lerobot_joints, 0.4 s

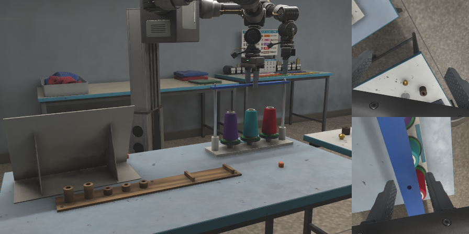R joints 93 12 -113 108 -67 -4 141, 449 -96 292, 0 1 -100, -69 73 0, 44. L joints 90 30 -102 84 -78 1 144, 573 263 323, 0 0 -100, 0 100 0, 110. Torso joints 937. Camera 649 -1589 485, -34 91 -22, 94 35 -2
{"right_j1.pos": 92.9, "right_j2.pos": 12.2, "right_j3.pos": -113.4, "right_j4.pos": 107.9, "right_j5.pos": -67.1, "right_j6.pos": -4.1, "right_j7.pos": 140.9, "right_grip.pos": 40, "left_j1.pos": 90.0, "left_j2.pos": 30.5, "left_j3.pos": -101.9, "left_j4.pos": 84.0, "left_j5.pos": -78.2, "left_j6.pos": 1.3, "left_j7.pos": 143.7, "left_grip.pos": 100, "t1.pos": 937.0}

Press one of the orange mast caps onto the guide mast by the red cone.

{"right_j1.pos": 94.0, "right_j2.pos": 12.5, "right_j3.pos": -112.8, "right_j4.pos": 108.8, "right_j5.pos": -67.7, "right_j6.pos": -3.2, "right_j7.pos": 141.4, "right_grip.pos": 40, "left_j1.pos": 90.0, "left_j2.pos": 30.5, "left_j3.pos": -101.9, "left_j4.pos": 84.1, "left_j5.pos": -78.2, "left_j6.pos": 1.2, "left_j7.pos": 143.7, "left_grip.pos": 100, "t1.pos": 937.1}
